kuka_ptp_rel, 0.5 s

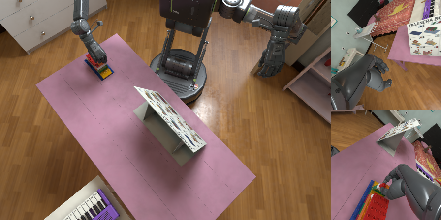R joints 97 85 -103 104 117 -51 -54, 418 -367 110, 1 0 -100, 50 86 1, 4, tips 15 33 124, 17 58 126, 6 45 62, -11 43 56, -22 42 51. L joints 93 79 -38 112 81 -109 39, 389 429 408, 0 -1 -100, -97 -25 0, 26, tips 15 -26 124, 21 -67 126, 4 -67 125, -12 -68 122, -28 -70 109. Torso joints 218. Base. Camera 1014 186 1223, -35 -9 -93, -32 95 3

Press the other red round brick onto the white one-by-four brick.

R: PTP_REL {A1 0.07, A2 0.16, A3 0.20, A4 0.32, A5 -0.19, A6 -0.16, A7 0.34}
R: GRIP(9.7)
R: SET_thumb({thumb_x -0.3, thumb_y -12.9, thumb_z 2.3})
R: SET_index({index_x -1.2, index_y 12.3, index_z 2.5})
L: PTP_REL {A1 -0.04, A2 0.10, A3 0.01, A4 0.04, A5 0.06, A6 0.07, A7 -0.01}
